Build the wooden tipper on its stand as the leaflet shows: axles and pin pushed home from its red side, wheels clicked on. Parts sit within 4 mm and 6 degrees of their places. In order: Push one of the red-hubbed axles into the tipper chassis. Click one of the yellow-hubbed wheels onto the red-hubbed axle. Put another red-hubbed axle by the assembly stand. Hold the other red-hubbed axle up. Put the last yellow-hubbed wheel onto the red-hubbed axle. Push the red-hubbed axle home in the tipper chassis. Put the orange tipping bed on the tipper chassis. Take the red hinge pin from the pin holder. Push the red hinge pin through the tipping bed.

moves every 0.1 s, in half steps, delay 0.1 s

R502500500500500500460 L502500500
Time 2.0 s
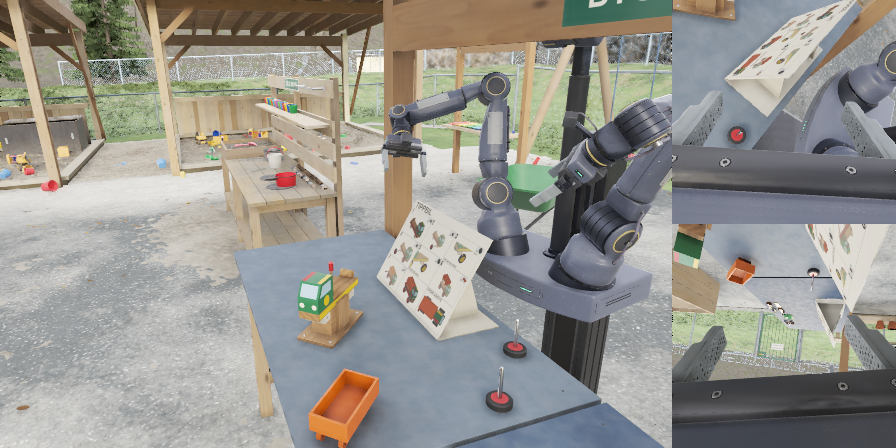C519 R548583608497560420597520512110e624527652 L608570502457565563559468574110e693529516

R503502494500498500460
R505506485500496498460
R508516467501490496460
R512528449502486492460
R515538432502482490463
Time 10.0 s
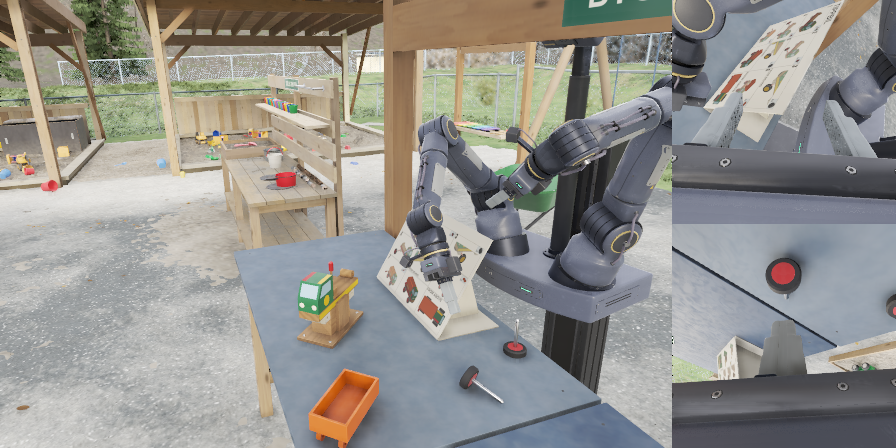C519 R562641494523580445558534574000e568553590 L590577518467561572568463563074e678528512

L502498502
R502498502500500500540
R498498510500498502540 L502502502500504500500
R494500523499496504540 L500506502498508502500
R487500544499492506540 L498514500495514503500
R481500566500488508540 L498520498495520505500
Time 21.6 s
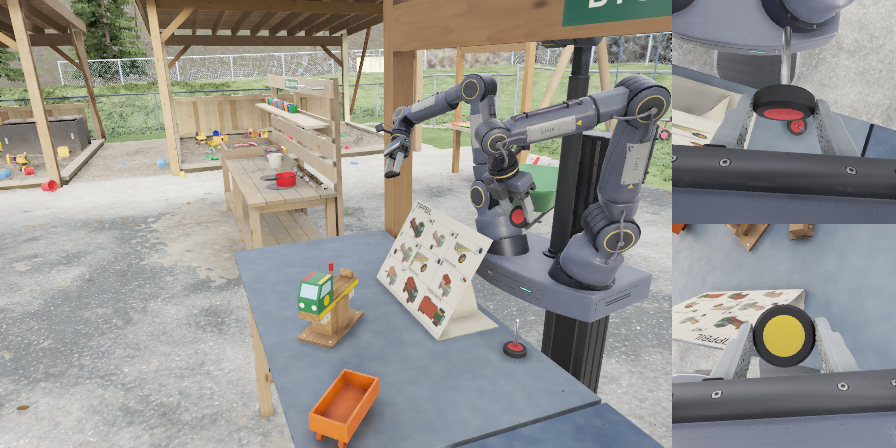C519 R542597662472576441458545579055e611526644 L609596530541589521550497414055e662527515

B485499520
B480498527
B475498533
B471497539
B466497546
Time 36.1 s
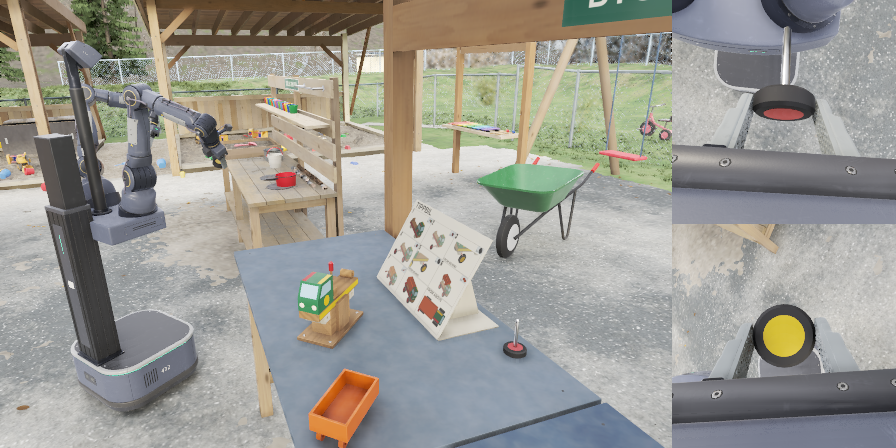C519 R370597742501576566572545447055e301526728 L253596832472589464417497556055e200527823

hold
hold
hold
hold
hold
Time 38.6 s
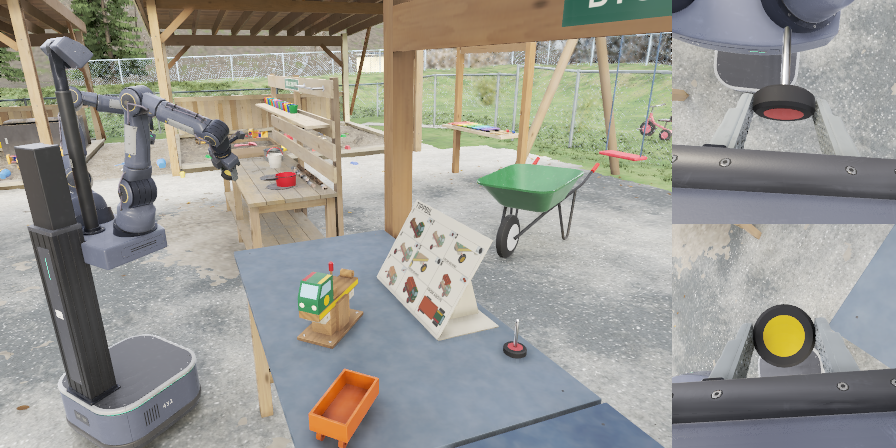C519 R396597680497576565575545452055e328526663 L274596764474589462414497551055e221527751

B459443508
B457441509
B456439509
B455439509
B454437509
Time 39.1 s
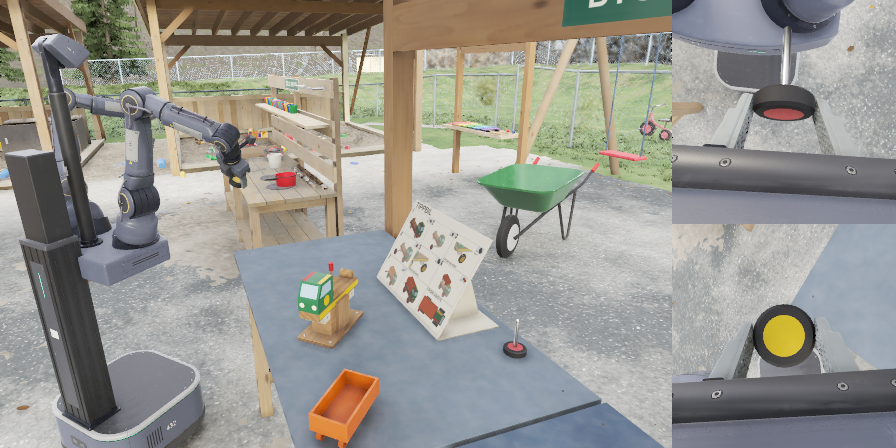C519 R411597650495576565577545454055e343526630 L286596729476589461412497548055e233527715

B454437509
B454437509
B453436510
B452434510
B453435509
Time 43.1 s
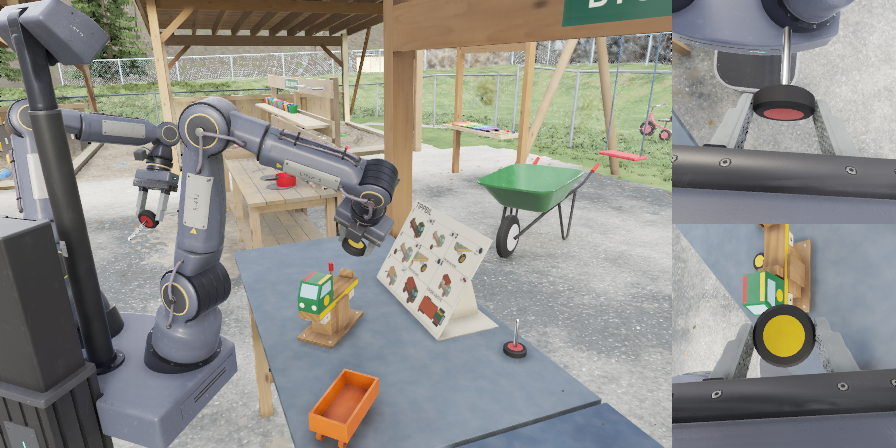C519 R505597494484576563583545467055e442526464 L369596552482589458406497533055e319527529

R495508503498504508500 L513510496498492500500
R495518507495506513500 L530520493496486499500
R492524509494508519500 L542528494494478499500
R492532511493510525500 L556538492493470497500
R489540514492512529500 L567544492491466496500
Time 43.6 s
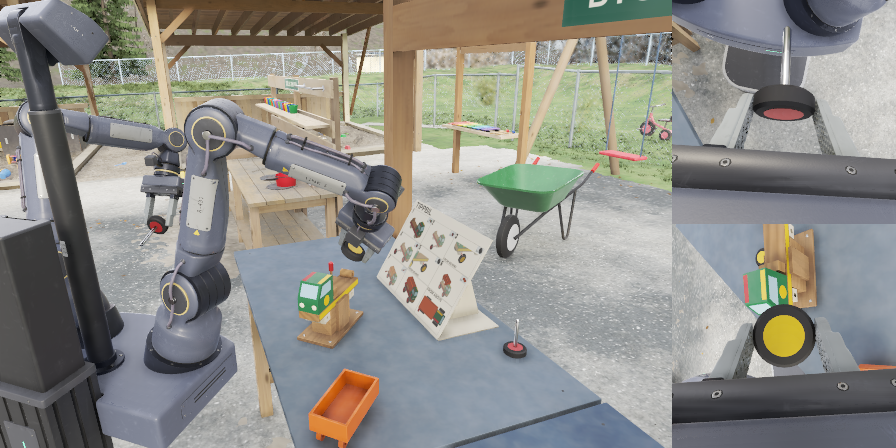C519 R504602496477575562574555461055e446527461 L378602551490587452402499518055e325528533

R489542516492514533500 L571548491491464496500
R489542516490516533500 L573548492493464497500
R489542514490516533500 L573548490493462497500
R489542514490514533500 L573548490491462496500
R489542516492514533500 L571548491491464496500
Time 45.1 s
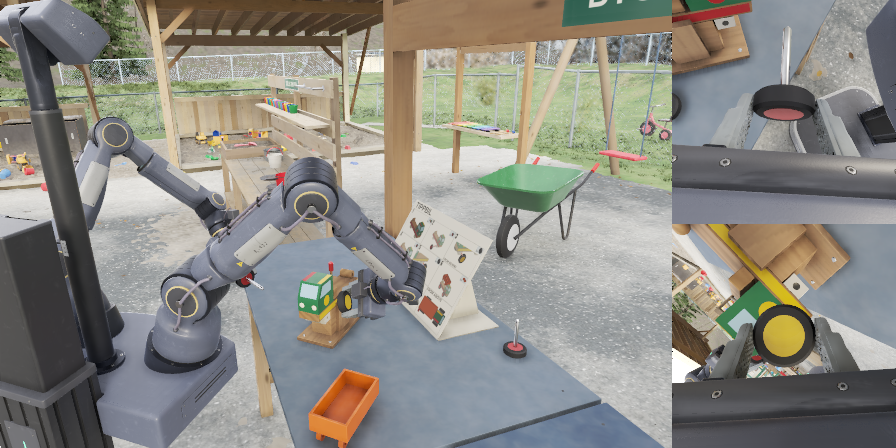C519 R498646515441551562488570430055e488557453 L434641545548572451431497428055e356542551

R492566531492514531500 L562546494491464496500
R493558527493512527500 L556540494493468497500
R494548523494510521500 L546532495494474497500
R495532515495508515500 L531520498496482497500
R494520509496506509500 L519514497498488498500
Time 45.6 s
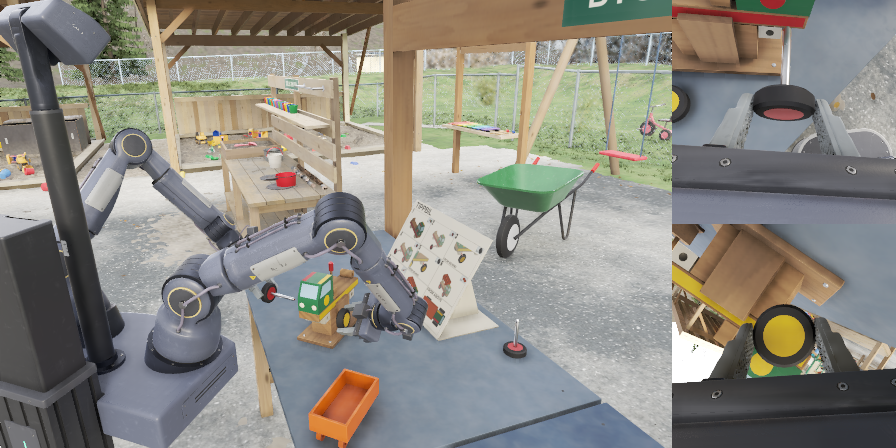C519 R497660522436541565465561428055e498573457 L448651544561569460451493413055e363550556

R497508504 L508506500500494498500
hold
R498498500500500500500
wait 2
L500506500
R496496499500500502500 L502518500
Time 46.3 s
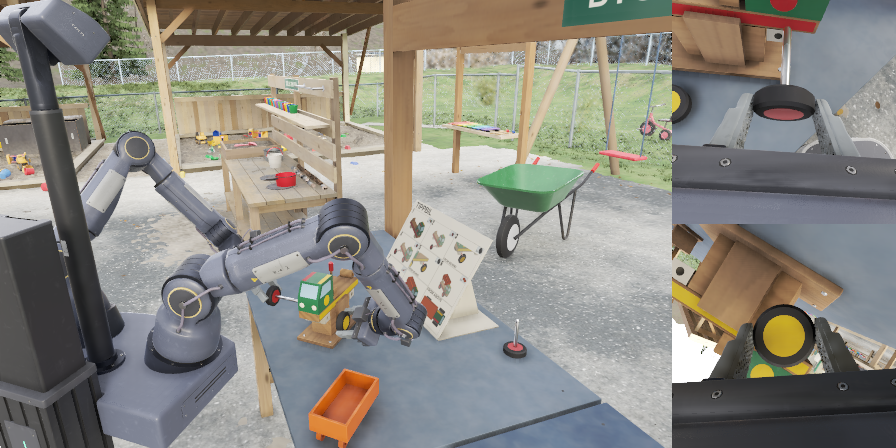C519 R497662523437540566463559428055e499574457 L449652544562568462454493412055e364551557

R494496501 L506532503
R492498500 L507538503
L512534500
L513520494
L516506491
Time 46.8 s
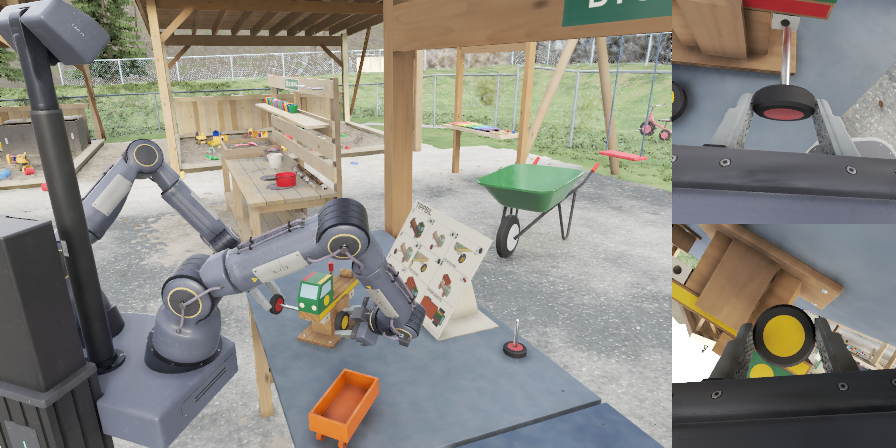C519 R496662523436540566463559428055e499574457 L452660544562568462453493412055e368558561

R496496499500500502500 L516500489
L514498492
R498498500 L509498496
L503498496
hold
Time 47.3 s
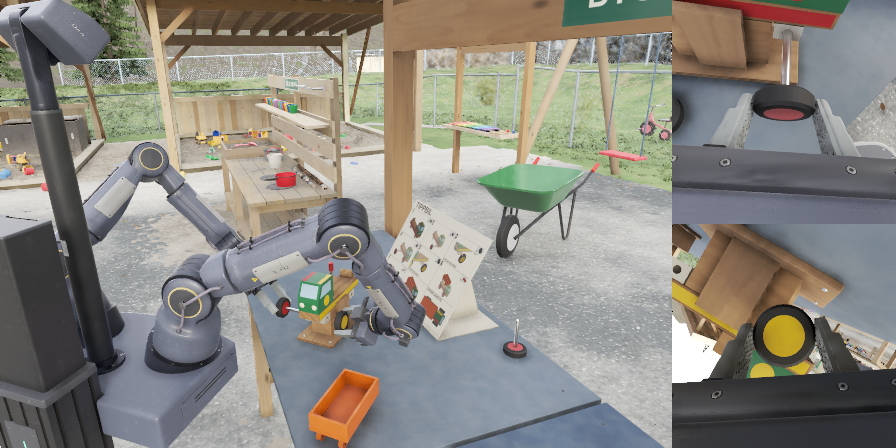C519 R496662523436540566462558428055e499574457 L455661543562568462453493412055e370559560

hold
hold
R496498499 L507498495
R494498501500502498500 L518498489
R492498500 L530498481
R491498502 L537498479
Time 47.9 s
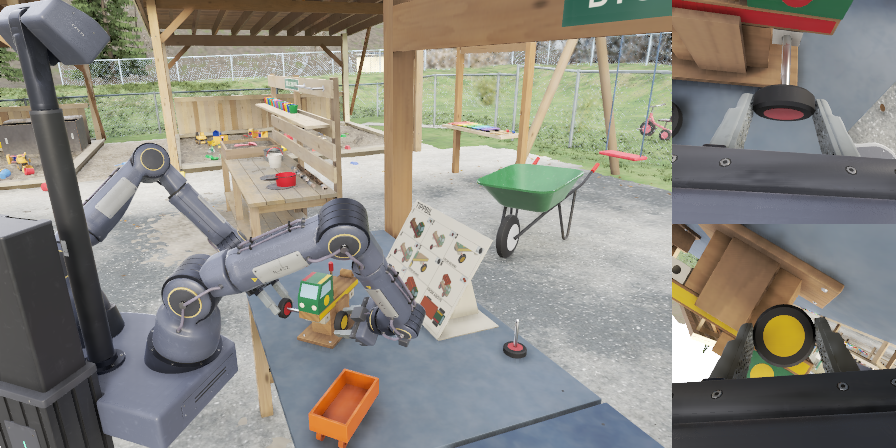C519 R495662523437540566462559428055e498573457 L458661541562568462453493412055e373560558

R489498502 L541500477
R489498504 L541498477
R489498504500500498500 L537498479
R487496506 L532498482
R483496505 L519498487
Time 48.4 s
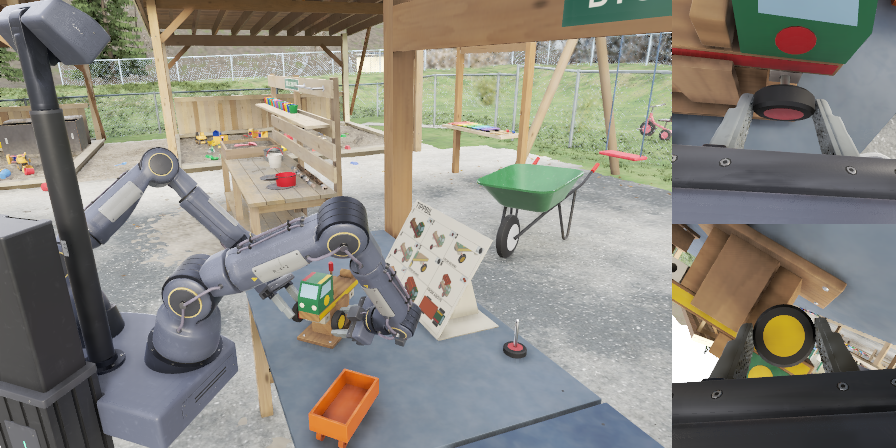C519 R493662524437540566462559428055e498572457 L469661536562568462454493412055e381562553

R482498507 L507498495
R482498507
R480498508 L500498498
R482498507 L503498496
R482498507 L505498493
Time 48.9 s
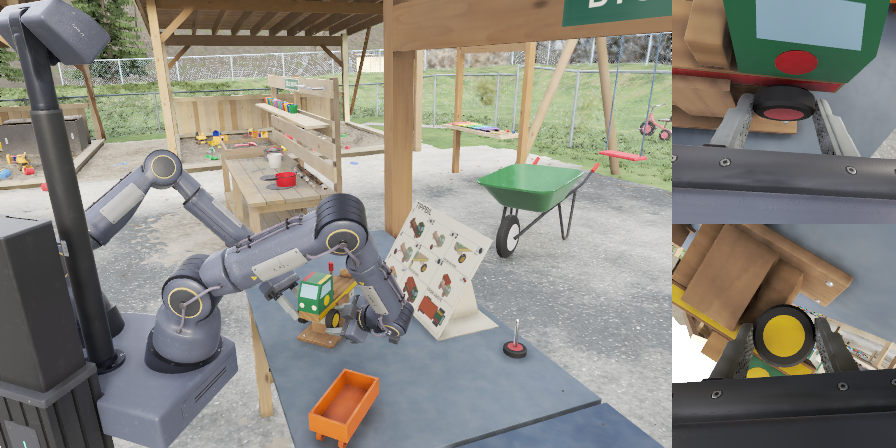C519 R489662526437541566462559428055e498571458 L471661535562568462454493412055e382563552

R480498506 L512496490
R476498510 L517496487
R473498511 L519496485
L521496484
R473496513
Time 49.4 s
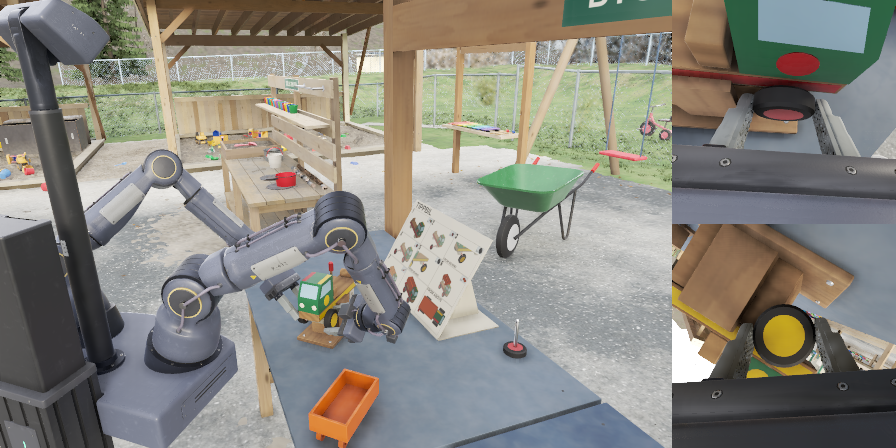C519 R489662526439542567462559428055e497570457 L471662535561570463454493412055e383562550

hold
hold
R476498510 L515496487
R478498508 L510496488
R485498505 L504496491
R491498502 L499496494
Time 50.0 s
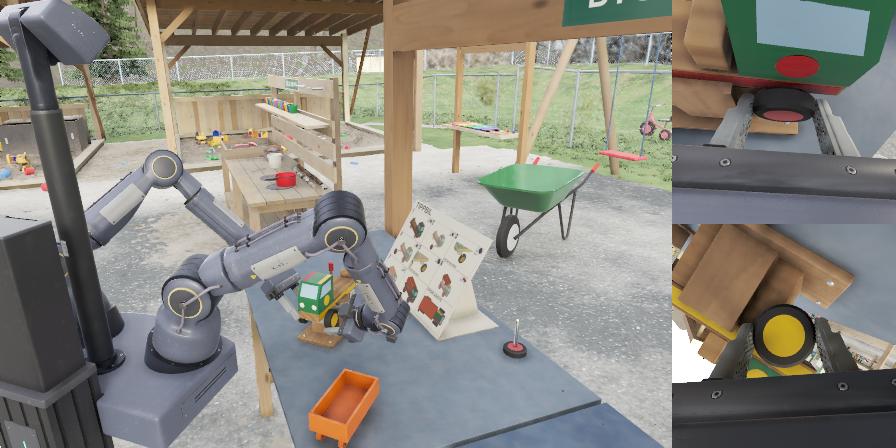C519 R489662526439542567462559428055e497570458 L471661535561570463454493412055e383562551

R496498499 L496496497
R500498498 L494496499
hold
L494498499
hold
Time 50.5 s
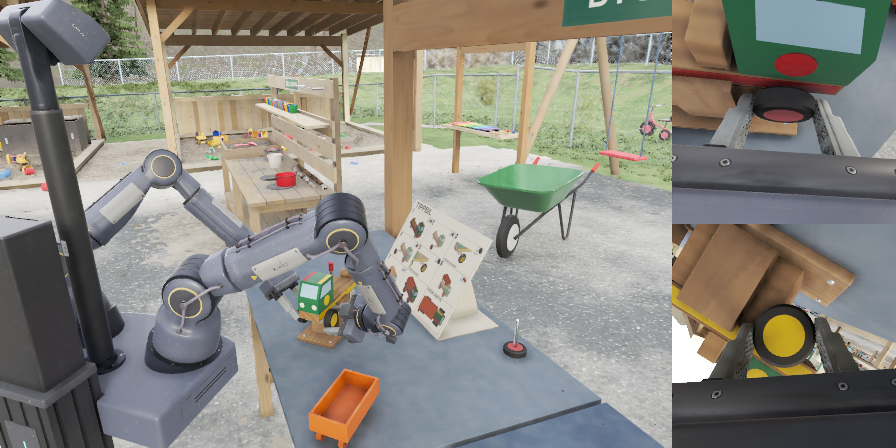C519 R489662527437540566462559429055e498571458 L471661535563568463454493411054e382562552

hold
R503498496500500500512 L494498499500504500512
hold
hold
hold
hold
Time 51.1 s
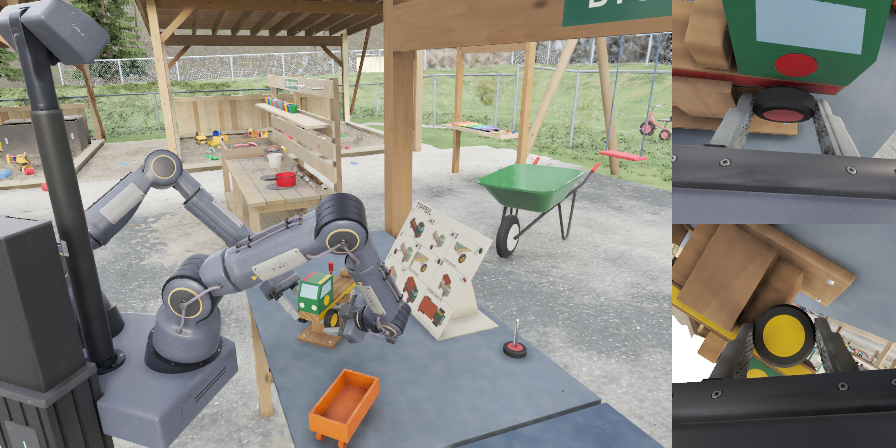C519 R489662526437540567462559429061e498571458 L471661535562568462454493412060e382562552

hold
R498496498 L496496501
R503494493 L491492502
R511490486 L485484505
R519486477 L478478510
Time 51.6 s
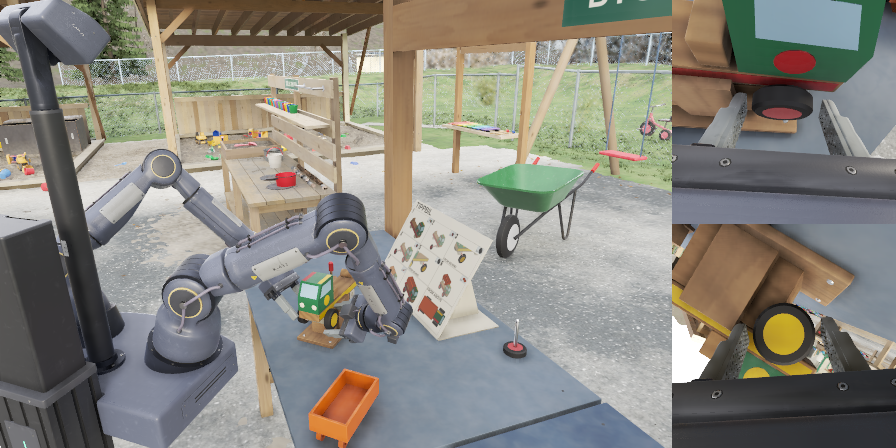C519 R490661525437540566462559428067e497571457 L470660535562568461453493412066e380561552

R532482473499498496500 L473474513e480476496
R546484470496498489500 L471472515e478474496
R560488473493500482470 L475476512e480480496
R572494477492500476500 L484482509e486488499
R579498482489500471500 L491490504e494494499
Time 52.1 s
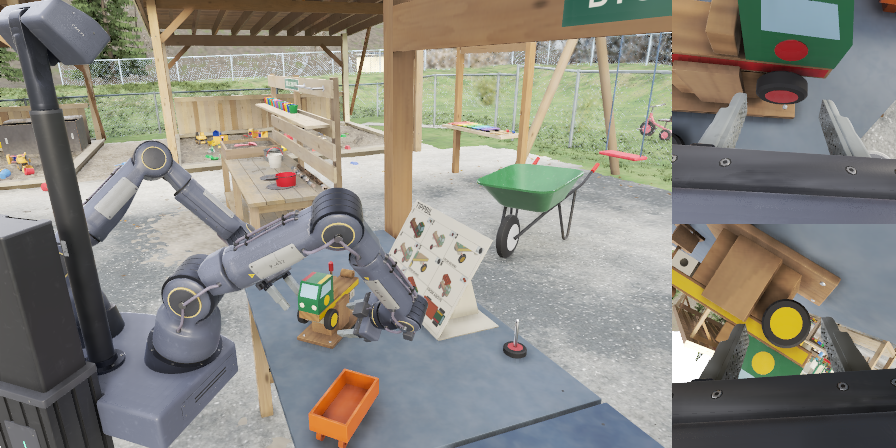C519 R501658519441548565468559426067e495568457 L464654539562568462453493412066e375556552

R586502488488500467500 Le500496498
R589504491487500463500
R592504489487498461500
R594502489487498461500
R592502489487500463500e502502511
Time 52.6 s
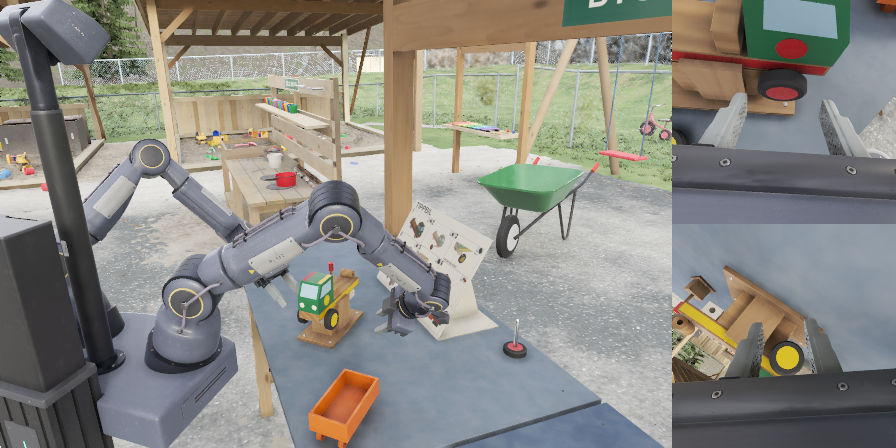C519 R525659516458570557487558420037e495565461 L464654539562568461453493412066e375555552

R588500488487500463500
R583498489487500463500
R581496491487500463500
R577494492487500463500
R575492490487500463500
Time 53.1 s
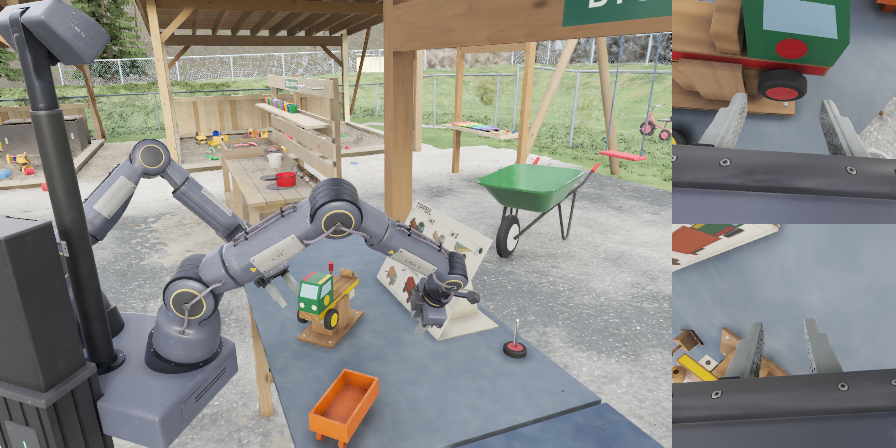C519 R547659513483586548505549413037e495565464 L464654539562568461453493412066e375555552

R575490490487498463500
R575490490485498462500
R573490492487500463500
R575488492487500463500
R573488490487500463500
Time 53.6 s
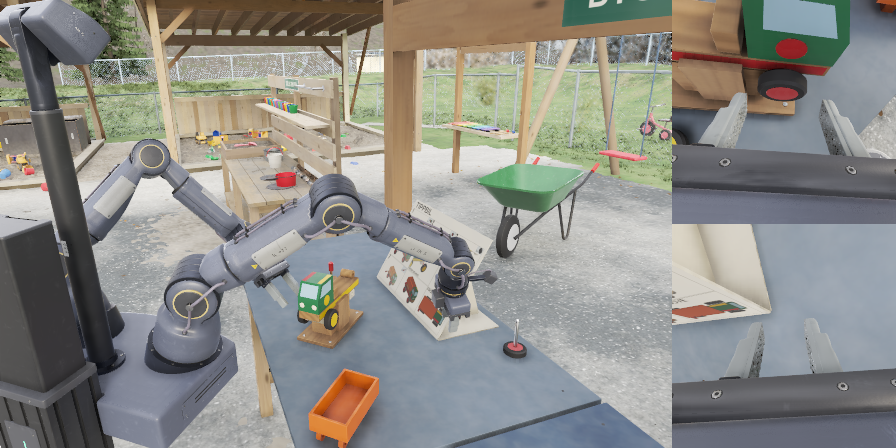C519 R567657511512592536519534408037e495564469 L464654539562568461453493412066e375555552

R573486490487500463500
R573486492487500463500
R575486492485500462500
R573486492487498463500
R567486492488498465500
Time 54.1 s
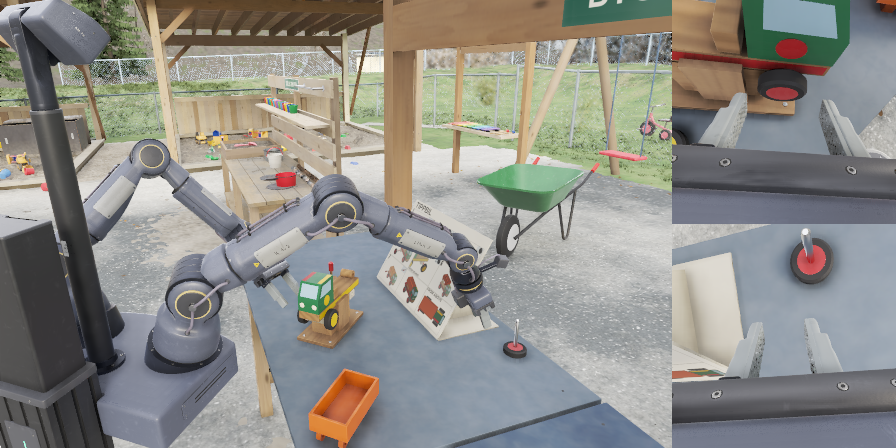C519 R587654508541588525527514405037e496567474 L464654539562568461453493412066e375555552

R557486491490500469500
R542488496492500478500
R529490497495500485500
R515494497496500491500
R505496497
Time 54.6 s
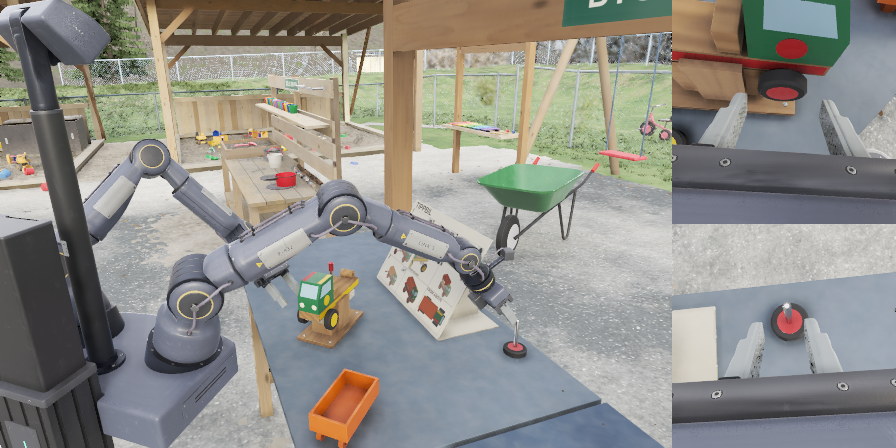C519 R599652507559579519530501404037e497570478 L464654539562568461453493412066e375555552

R498498498500500498500
hold
hold
R498496500
R502504500
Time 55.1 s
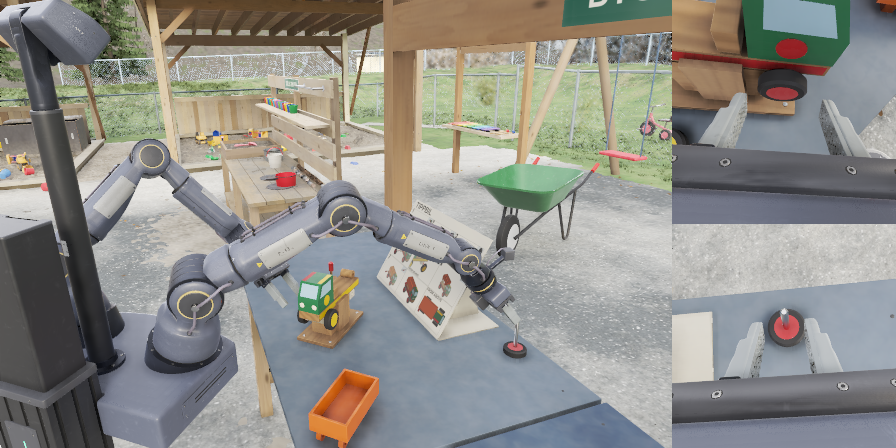C519 R600652507559578518530500404037e497570478 L464654539562568461453493412066e375555552

R512518502
R521532506
R529538508
R525536507500502502500
R519526506
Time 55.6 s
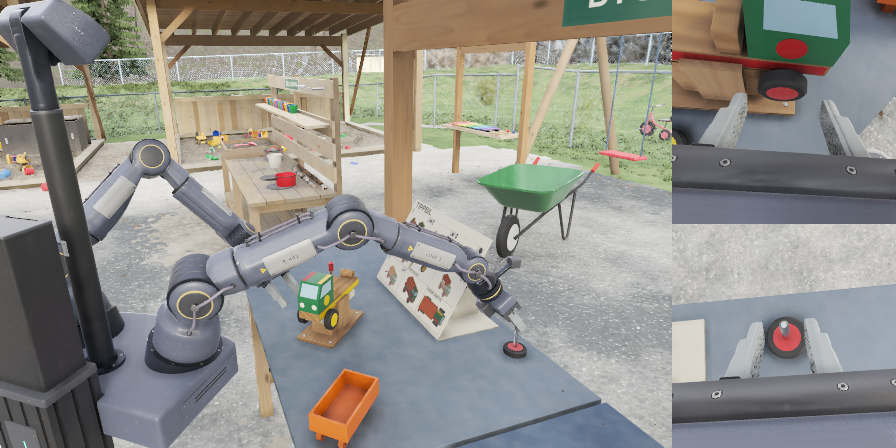C519 R606660508559579518529500404037e502581480 L464654539562568461453493412066e375555552

R509514504500500500500
R502506500
hold
hold
hold
R498496500500500500464
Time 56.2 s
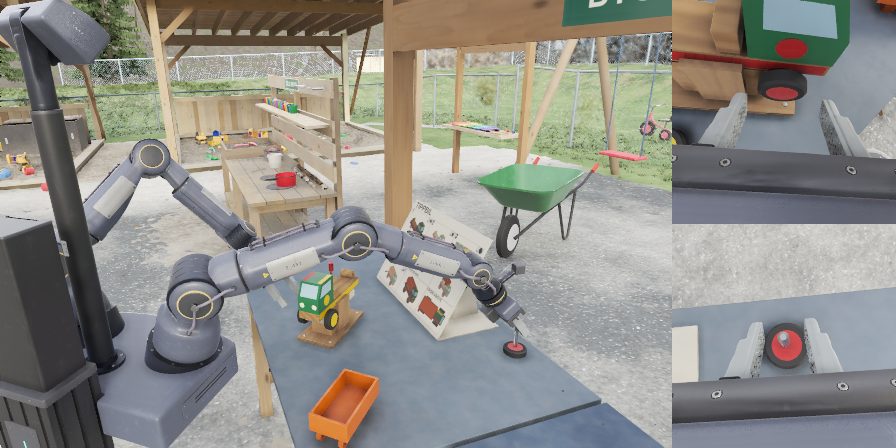C519 R607662509559579518529500404037e503584481 L464654539562568461453493412066e375555552

hold
hold
hold
hold
hold
R496494497
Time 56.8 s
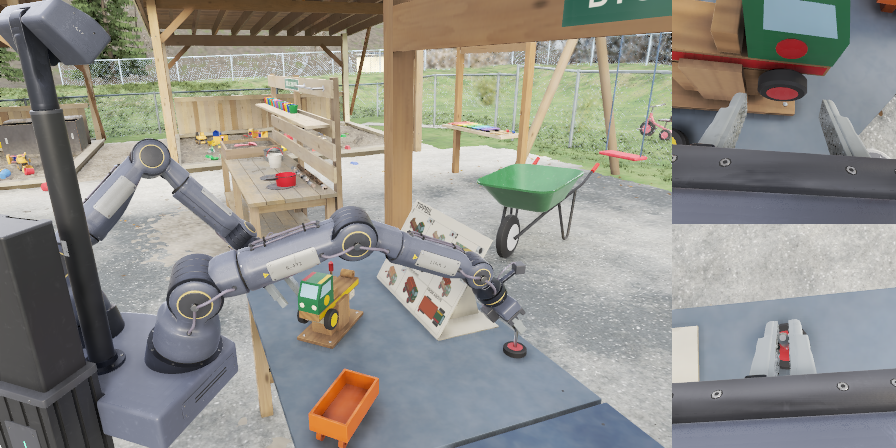C519 R607662509559579518529500404008e503585481 L464654539562568461453493412066e375555552

R498486500
R494474499 L496498501500500498500
R488460500 L495496503
R474448499503500505500 L496492511499498494500
R457438502506500509500 L496486522498498489500
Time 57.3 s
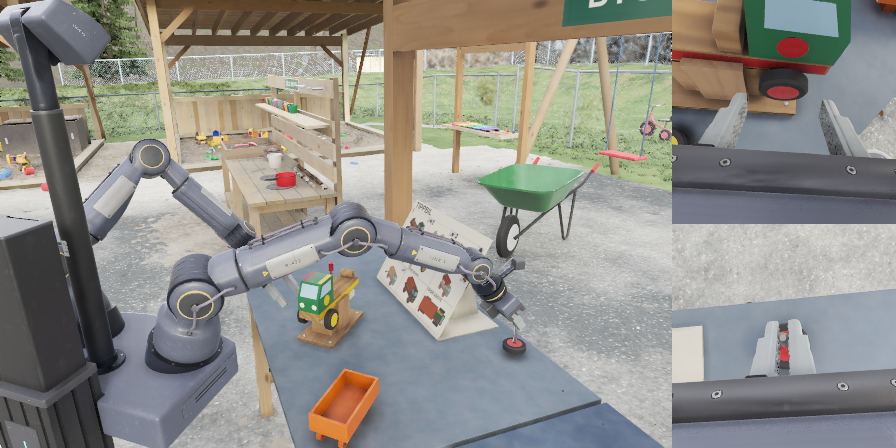C519 R606657509559579518529500404008e501578480 L463653540563568461453494412066e374555553

R436434502508498514500 L495482538495498485508
R416430504509498518500 L493476548496496481500
R402432504510498522500 L493474556494496478500
R397434505512498525500 L493472556494496478500
R395434504514498525500 L493472558494496477500
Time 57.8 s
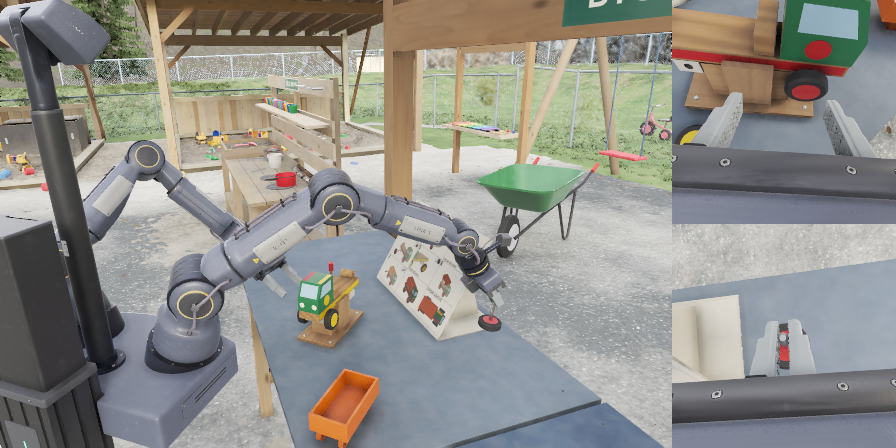C519 R587641510546585525529512405008e490557473 L463648551573556461455497411074e364560565

R397438507512498525500 L492472553494496477500
R398446513512500525500 L492476551494498478500
R397456525510500524500 L493478548496498481500
R399474540509502526500 L493484537497498485500
R400488554509504526500e474478497 L494486531496498487500
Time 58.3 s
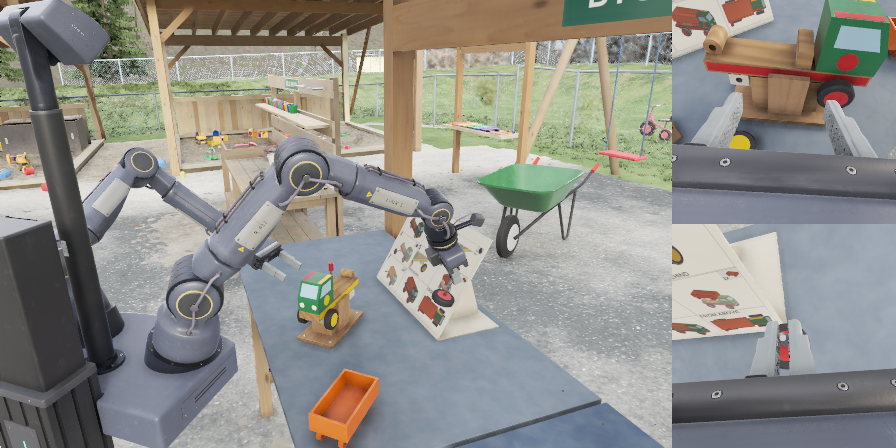C519 R561627515528590534526527407008e477543469 L461642565583540461457501410074e356566573

R400500564507504526500 L493490525496500489500
R402506567505504525500 L494492521496500489500
R399508572507504526500 L494494521496500489500
R401508573507506526500 L494494521498500489500
R403508571507506526500 L494494521498500491500
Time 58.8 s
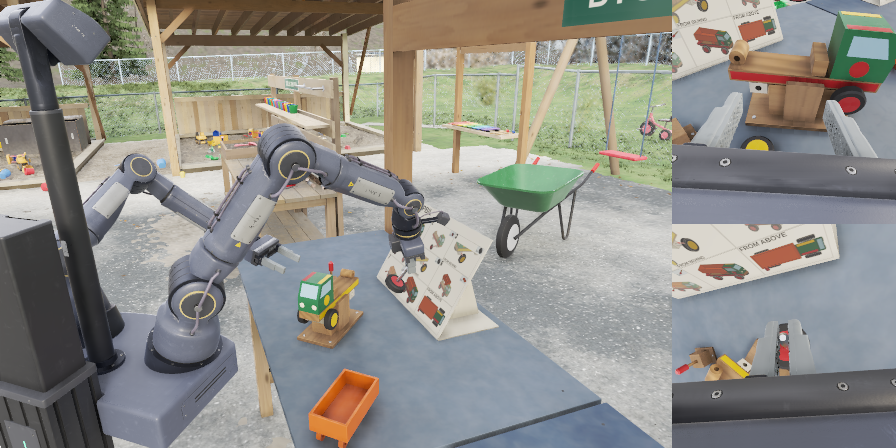C519 R536629532509591539514538409008e472540471 L460640571587530460457502410074e353571577

R401508571505506525500 L494494519498500491500
R401508571505504525500 L494494519496500491500
R401508573508504524500 L494492521496500489500
R403508571508504524500 L494492521498500489500
R401506571507506526500 L492494521498500491500
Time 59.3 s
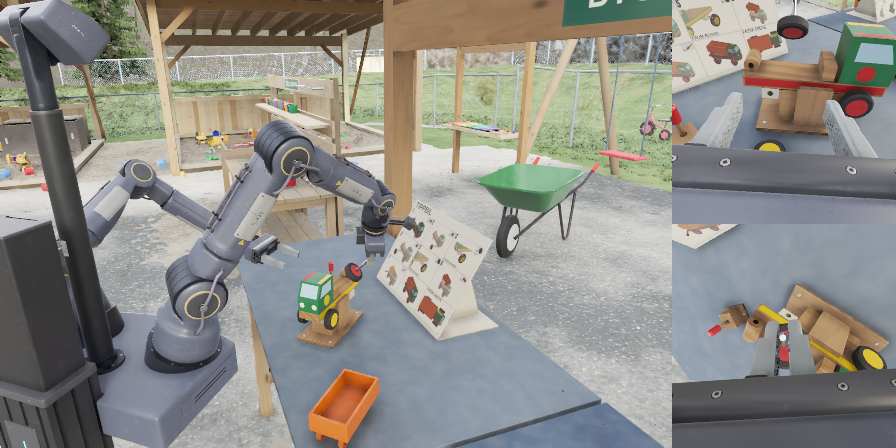C519 R512631551491589545500545411008e472539475 L459639577589521459458503409074e351576580

R403506571507506526500 L492494519496502491500
R405506569508506524500 L494494519496502489500
R410504564506504523500 L494494519498500491500
R420504556504504521500e516516525 L495494517498500491500
R439502543505504515500 L495494513
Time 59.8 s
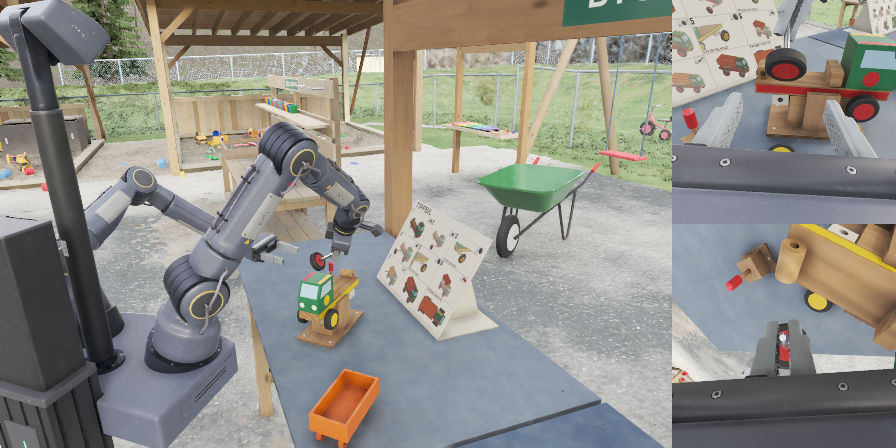C519 R488633569474583550486548413008e474542482 L458638582590514458457504410074e350581582

R458502529504502511500 L497496507499500496500
R475498516
hold
hold
hold
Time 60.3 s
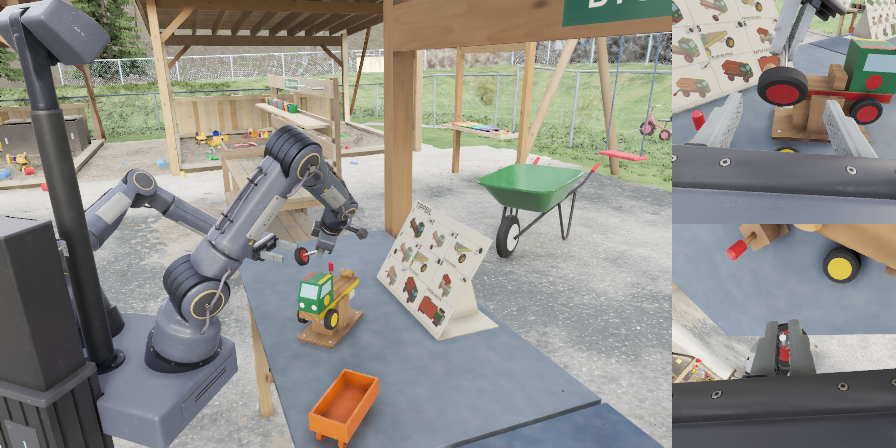C519 R480634575469580552482548414008e475543484 L458638584590511458457504410074e350582583

hold
hold
L509500494
L525504488498500500500
L538506483
L540506481
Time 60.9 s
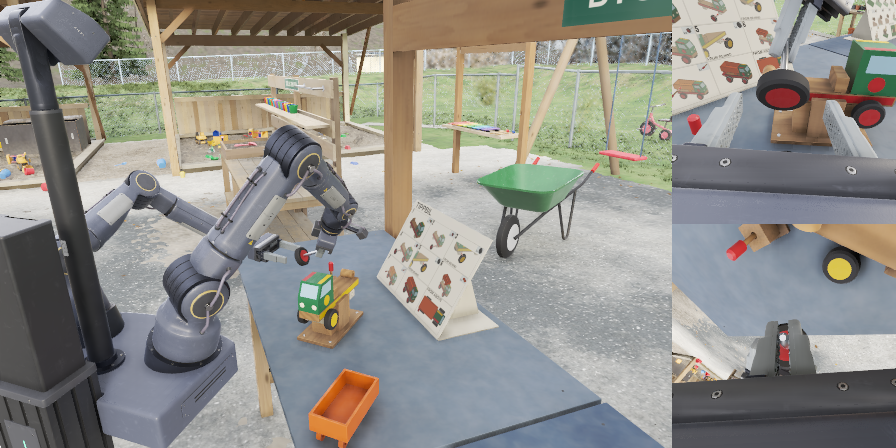C519 R481634575469580552482548414008e475543484 L463638582590510457457503410074e353584582

L532502482
L521500488
L509500494e515502495
hold
hold
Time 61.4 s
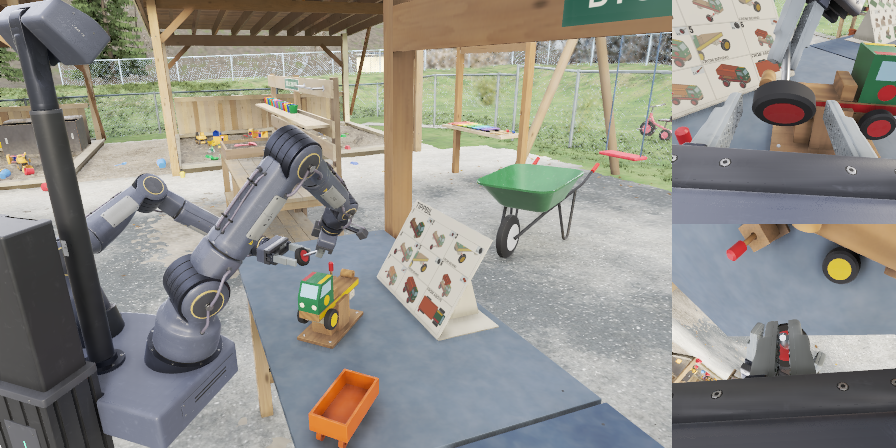C519 R481634575469580552482548414008e475543484 L468639580590510457457503410074e358585581

L496496499500500498460
L496496499498500500460
L496498499498500500460
hold
hold
L498498498
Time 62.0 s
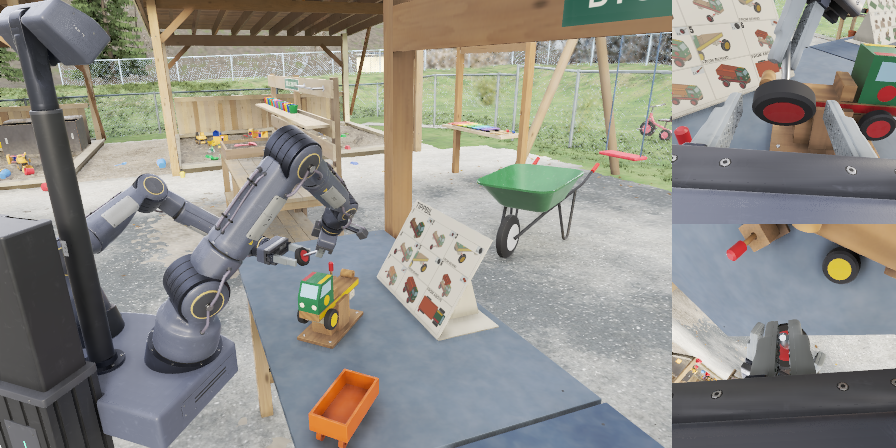C519 R481634575469580552482548414008e475543484 L468639580590510457457503410074e357585581

hold
L498498498502500500460
L498498500502500500460
L496498499500500500490
L496498499500500500490
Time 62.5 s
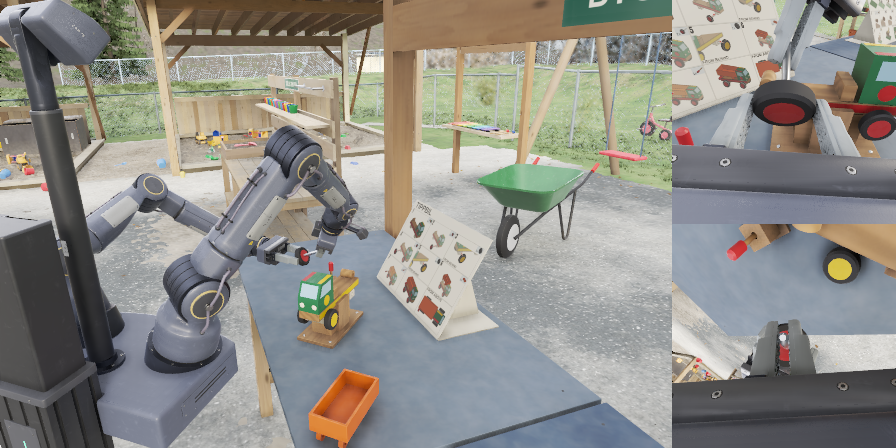C519 R481634575469580552482549415008e475543484 L468639580590510457457503410055e358585581

L498498500500500500490
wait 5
R498498500500500500522
hold
hold
L496498497
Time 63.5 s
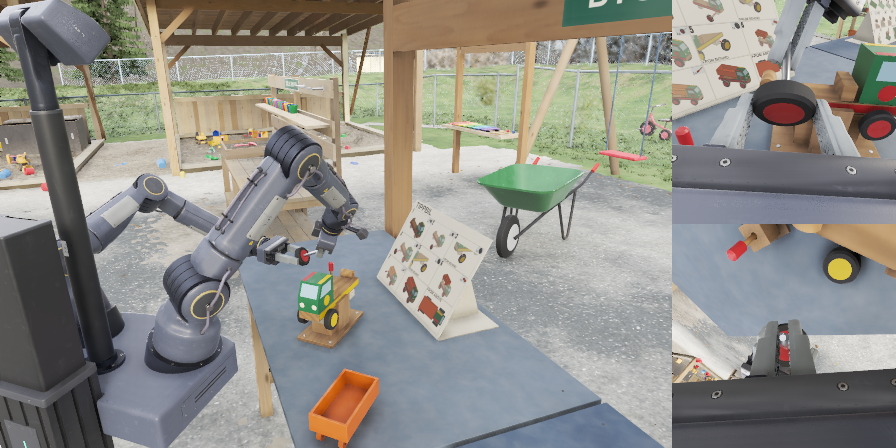C519 R481634575469580552482548414012e475543484 L468639580590510457457503410055e358585581

hold
hold
R499494496
R500490492
R503480486 L498498500
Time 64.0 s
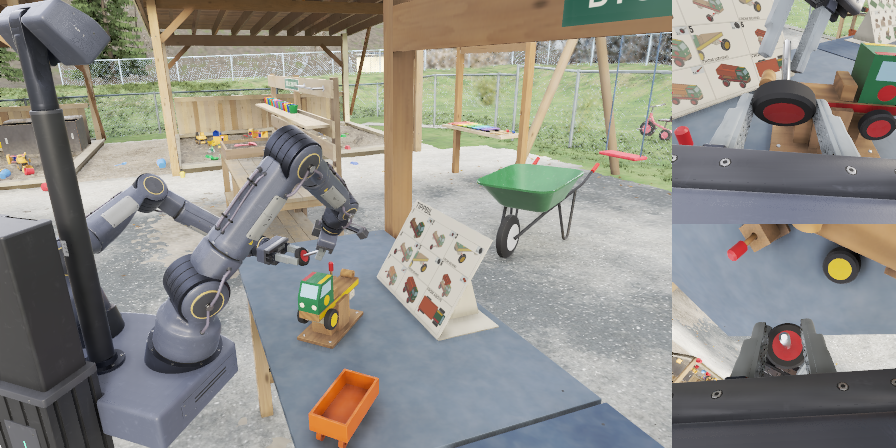C519 R481633574469580552481548415030e475543483 L468639580590510457457503410055e358585581

R508472481 L498500502500498500500
R508470479499498494500 L496504509504496503500
R502480480496496489500 L492510521507494505500
R495494485491496482540 L489518537510492510500
R487514491487494473540 L486528550513488517500
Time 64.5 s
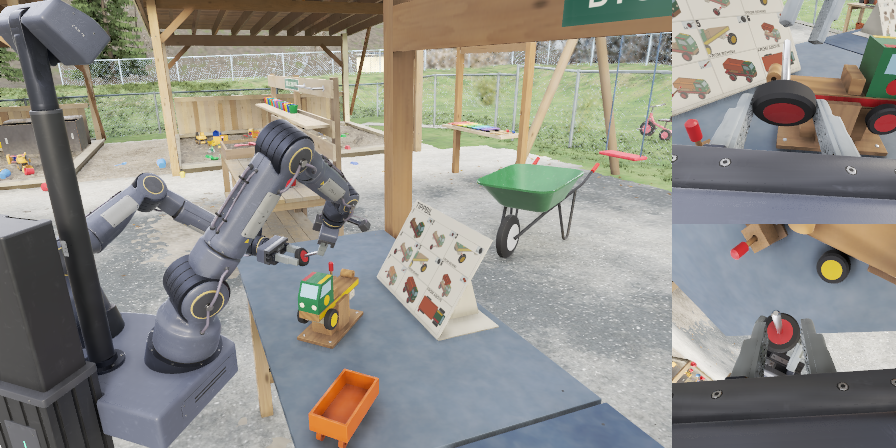C519 R482629570474583549486547413030e470539480 L467642584591515461460505408055e357584581

R480528498486492467540 L484534560517486519500
R475538501486492465540 L482534562517486519500
R475544503484492464532 L486530554515488517500
R475548503484490464500 L487522544513490515500
R475552503485490462500 L491514527508492510500
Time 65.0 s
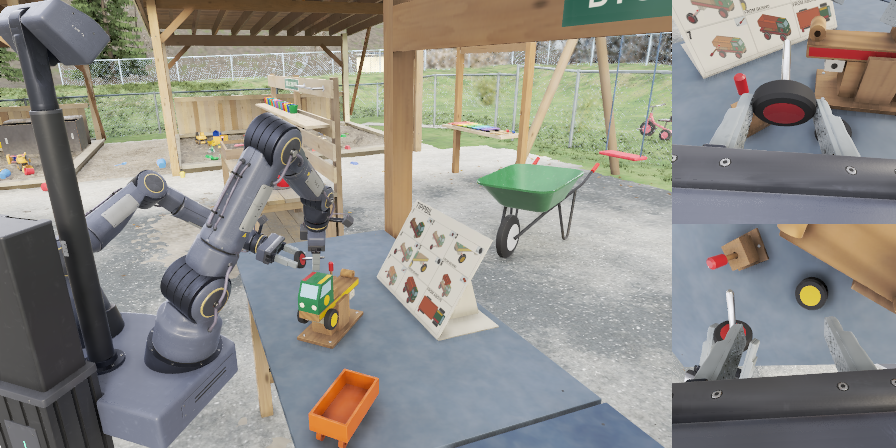C519 R477639570497593536506536407076e464537489 L464650598590534474469512406055e358582580

R473556503485492462500 L493506513
R473558505485492462500 L497502504
R475558505485492462500
R475560505485490462500
R475558505485490462500e398526599
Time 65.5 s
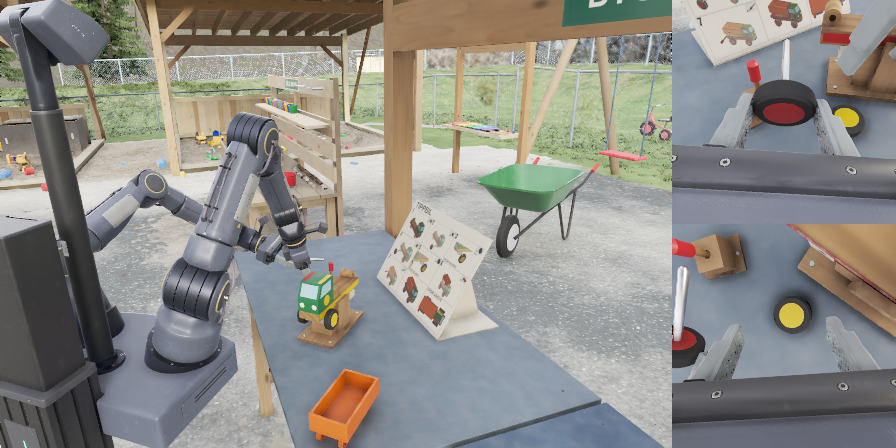C519 R471655572526594523522518404076e447538511 L464651600590536477471512405055e359582579

R475554503486492465500e393534592 L498496498502500500500
R477544504490494469500e398540576
R483534503491494474500e415538559
R489522502493496482500
R494512501498498491500
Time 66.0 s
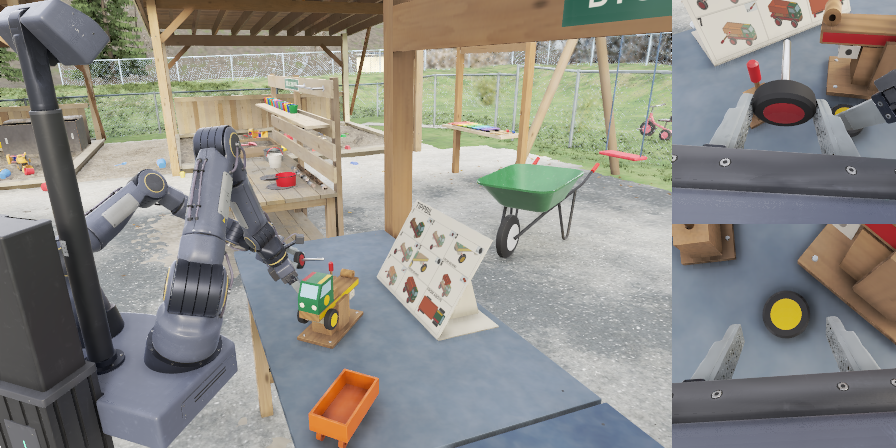C519 R466666573547587516531501405076e424546528 L463651600590537477471513405055e359581579

hold
L498498498
hold
hold
R509514498
R516530499498500498500
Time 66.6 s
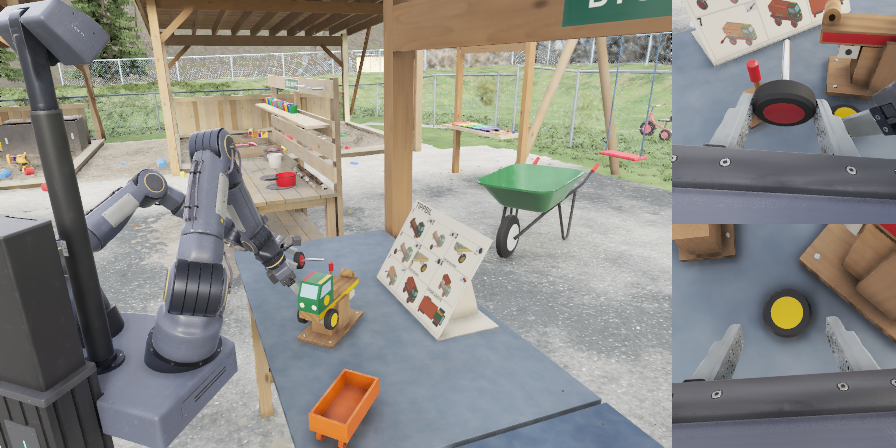C519 R466667573548586516531501405076e423548530 L463651600590537477471513405055e358581579

R524544501
R524544503
R520536502
R514524503
R506512501
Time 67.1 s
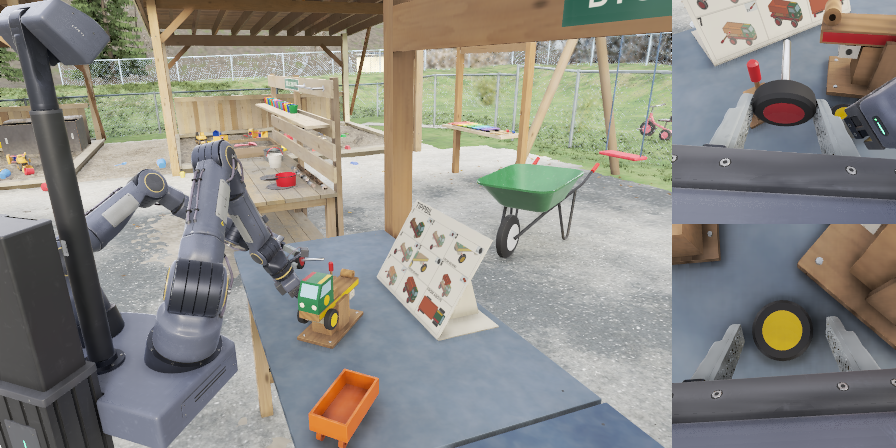C519 R472677574549586515531500405076e421556537 L463651600590537477471513405055e358581579

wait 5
R500498498
hold
hold
R500498498500500500460
R500498498500500500460
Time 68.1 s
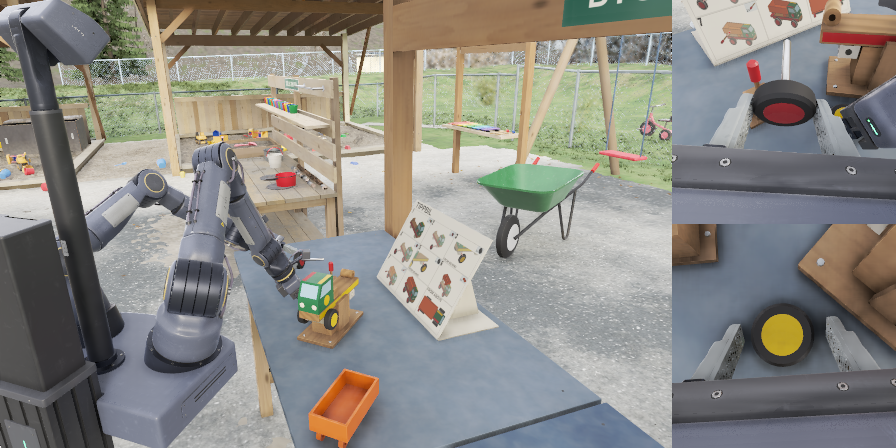C519 R472678574549586516531500405076e421557538 L463651600590537477471513405055e358581579

R500500500500500500460
R498500500500500500460
R498500498500500500460
R498500498500500500490
R498496498500500500490
R498490498500500500490
